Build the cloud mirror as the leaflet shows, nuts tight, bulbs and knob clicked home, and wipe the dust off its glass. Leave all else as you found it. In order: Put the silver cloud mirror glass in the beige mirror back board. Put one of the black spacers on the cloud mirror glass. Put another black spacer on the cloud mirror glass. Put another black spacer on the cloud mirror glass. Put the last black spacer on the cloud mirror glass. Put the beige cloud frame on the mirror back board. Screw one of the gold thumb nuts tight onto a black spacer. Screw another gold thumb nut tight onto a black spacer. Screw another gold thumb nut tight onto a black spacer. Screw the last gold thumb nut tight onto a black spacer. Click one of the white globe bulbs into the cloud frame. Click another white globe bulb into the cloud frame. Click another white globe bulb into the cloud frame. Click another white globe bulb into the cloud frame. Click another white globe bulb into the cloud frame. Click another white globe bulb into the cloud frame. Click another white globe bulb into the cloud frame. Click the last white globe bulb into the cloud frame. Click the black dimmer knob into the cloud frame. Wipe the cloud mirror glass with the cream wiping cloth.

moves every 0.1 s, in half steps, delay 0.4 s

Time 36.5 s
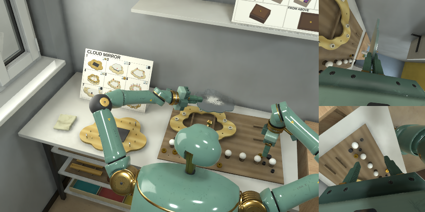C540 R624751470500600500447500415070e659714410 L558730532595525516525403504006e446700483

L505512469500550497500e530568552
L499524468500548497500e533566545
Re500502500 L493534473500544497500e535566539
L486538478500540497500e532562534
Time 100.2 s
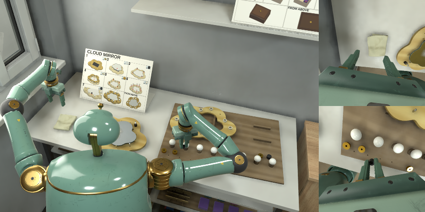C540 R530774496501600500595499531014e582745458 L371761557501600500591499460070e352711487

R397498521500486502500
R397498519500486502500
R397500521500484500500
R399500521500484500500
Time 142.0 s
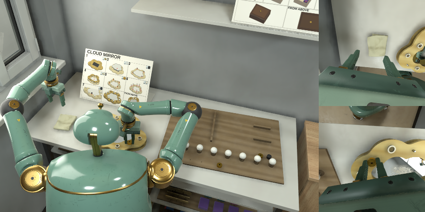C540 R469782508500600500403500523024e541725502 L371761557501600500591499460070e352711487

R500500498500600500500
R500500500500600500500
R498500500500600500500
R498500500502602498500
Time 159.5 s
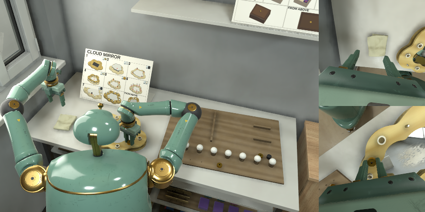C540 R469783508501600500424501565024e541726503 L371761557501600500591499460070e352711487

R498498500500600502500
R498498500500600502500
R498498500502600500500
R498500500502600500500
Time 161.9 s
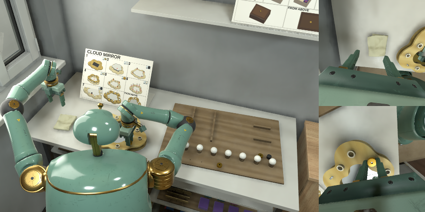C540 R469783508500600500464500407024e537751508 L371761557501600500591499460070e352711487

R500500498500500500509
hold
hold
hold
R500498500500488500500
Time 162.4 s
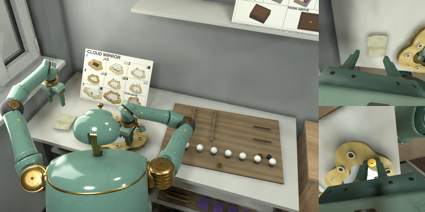C540 R469783508500600500462500408026e537751508 L371761557501600500591499460070e352711487

R500498500500468500500
R500498498500442500500
R500498498500418500500
R500498498500404502500
R500498498500400500500
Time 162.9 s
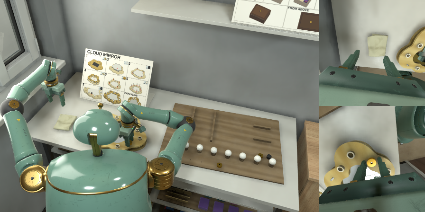C540 R469783508501600500465500406033e537751508 L371761557501600500591499460070e352711487

R500498498500398500500
R500498498500400500500
R500500498500400500500
R500500500500400500500
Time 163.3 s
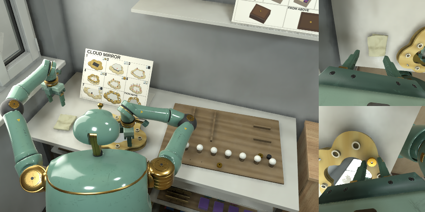C540 R469783508500600500521500402033e539747507 L371761557501600500591499460070e352711487

R500498500500400502500
R500498498500400502500e504486496
R500498498500400500500
R500498498500400500500
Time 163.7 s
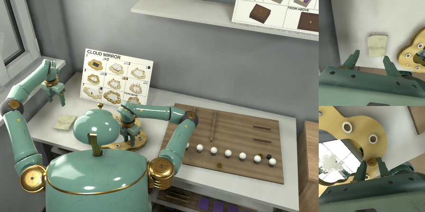C540 R469783508501600500583499445033e540741507 L371761557501600500591499460070e352711487

R500498500500398500500
R502498500500398500500
R502500498500400500500
R500500498500400500500
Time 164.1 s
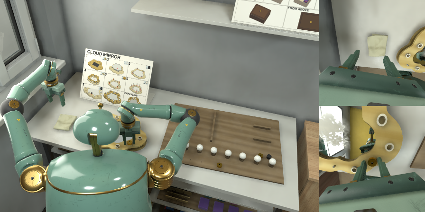C540 R469783508500600500598500518033e541737506 L371761557501600500591499460070e352711487

R500498498500400500500
R500498500500400500500
R500498500498400500500
R500498498498400500500
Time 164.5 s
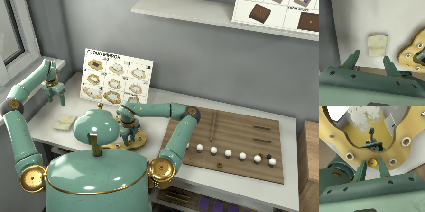C540 R469783508500600500558500581033e541732505 L371761557501600500591499460070e352711487

R500498498500398502500
R500500498500400500500
R500498500500400500500
R500498500500400500500
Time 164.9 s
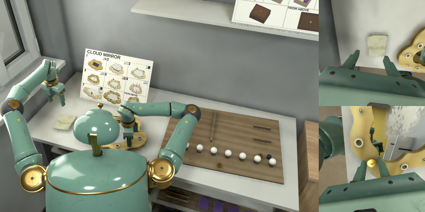C540 R469783508501600500486500599033e541729504 L371761557501600500591499460070e352711487

R502500498500400500500
R502498498500398500500
R500498498500400500500
R500498498500400500500
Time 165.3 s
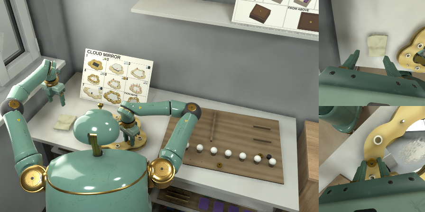C540 R469783508500600500421500561033e541726503 L371761557501600500591499460070e352711487

R500500500500410500500
R500500500500430500500
R500498498500458500500
R500498498500482500500
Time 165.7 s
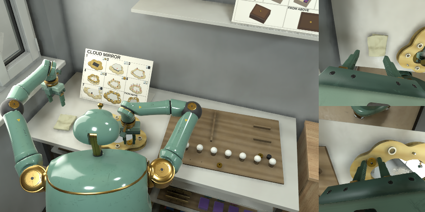C540 R469783508500600500402500480033e541722502 L371761557501600500591499460070e352711487

hold
hold
R502498498500502500495
hold
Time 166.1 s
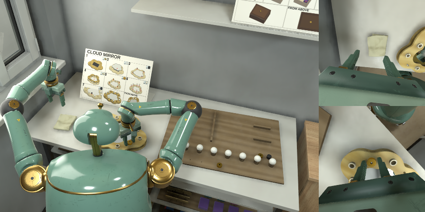C540 R469783508500600500420500440033e541722501 L371761557501600500591499460070e352711487

hold
hold
R500500500500500500493
hold
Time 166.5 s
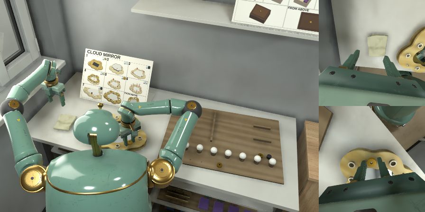C540 R469783508500600500421500439029e541722501 L371761557501600500591499460070e352711487

hold
hold
hold
hold
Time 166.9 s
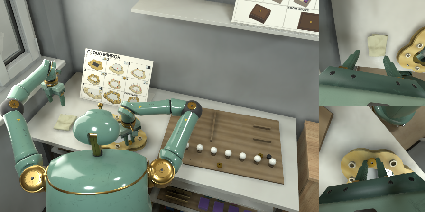C540 R469783508500600500421500439025e541722501 L371761557501600500591499460070e352711487

R500500500500510500500
R500500500500532500500
R500500500500558500500
R500500498500582500500
R500498498500596500500
R500498498500600500500
R500498498500600500500
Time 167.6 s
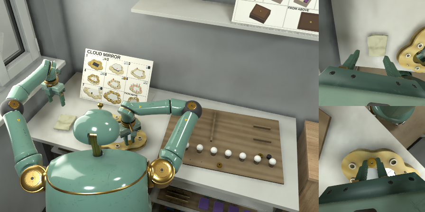C540 R469783508500600500415500448025e541722501 L371761557501600500592499460070e352711487

R500498498500600500500
R498498498500600500500
R498498498500602500500
R498500498500602500500
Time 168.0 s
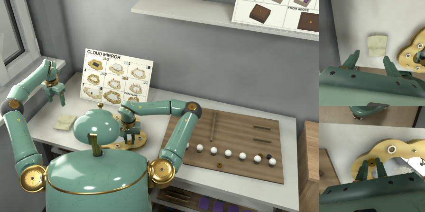C540 R469783508500600500401500514024e541724502 L371761557501600500591499460070e352711487

R498500498500600500500
R498500498500600500500
R498500498500600500500
R498500498502600500500
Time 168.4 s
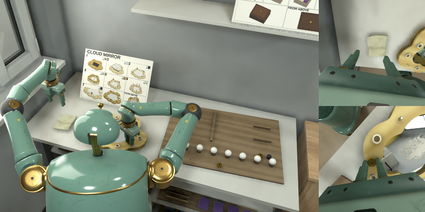C540 R469783508500600500438500579024e541727503 L371761557501600500591499460070e352711487

R498500498502600500500
R498500500500600500500
R498500500500602500500
R498500500500602500500
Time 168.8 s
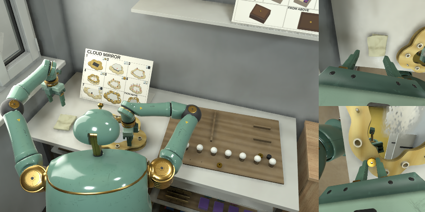C540 R469783508500600499510500599024e541730504 L371761557501600500591499460070e352711487

R498500500502600500500
R498500500502600500500
R498500500502600500500
R500500498500602500500
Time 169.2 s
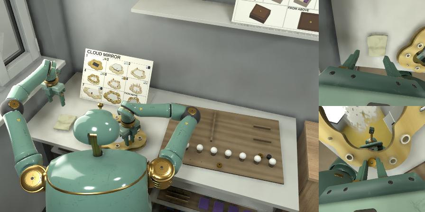C540 R469783508501600499577500564024e541734505 L371761557501600500592499460070e352711487

R500500498500602500500
R500500498500602500500
R498500498500602500500
R498500498500602500500
